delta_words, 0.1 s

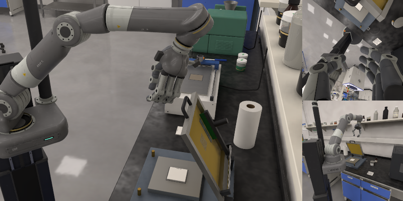R 23 533 987, -40 91 12, 29 25 -93, 39, tips 0 -32 175, 30 30 178, 0 30 178, -30 30 178. Camera 1083, 1 50 87, 100 -1 0

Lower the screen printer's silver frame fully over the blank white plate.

R right 15 down 12 away 25 tipnear 3 ccw 14 tipright 1 open 1t500499500i500500500m500500500r500500500
